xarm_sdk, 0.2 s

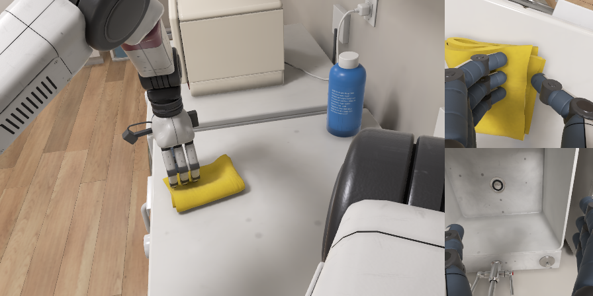R 507 22 547, 0 0 -100, 0 100 0, 126, tips 0 -75 145, 23 74 147, 0 74 147, -23 74 147. L 368 649 334, 1 -6 -100, -21 98 -6, 28, tips 0 24 145, 23 -22 147, 0 -22 147, -23 -22 147. Camera 430 -74 901, 3 81 -58, 99 -11 -9
right.set_servo_cartesian([507.2, 22.4, 547.0, 179.9, 0.1, -179.9])
right.set_gripper_position(850)
right.move_thumb(0.0, -75.3, 145.1)
right.move_index(23.0, 73.6, 146.7)
right.move_middle(0.0, 73.6, 146.7)
right.move_ring(-23.0, 73.6, 146.7)
left.set_servo_cartesian([367.8, 649.5, 334.2, -176.6, -0.1, -167.9])
left.set_gripper_position(187)
left.move_thumb(0.0, 23.5, 144.8)
left.move_index(23.0, -21.9, 146.5)
left.move_middle(0.0, -21.9, 146.6)
left.move_ring(-23.0, -21.9, 146.6)

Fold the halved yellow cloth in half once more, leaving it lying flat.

right.set_servo_cartesian([507.2, 22.5, 546.9, 179.9, 0.1, -179.9])
left.set_servo_cartesian([368.7, 645.3, 333.7, -175.8, -0.3, -167.9])
left.set_gripper_position(125)
left.move_thumb(0.0, 18.5, 144.8)
left.move_index(23.0, -16.9, 146.5)
left.move_middle(0.0, -16.9, 146.6)
left.move_ring(-23.0, -16.9, 146.6)
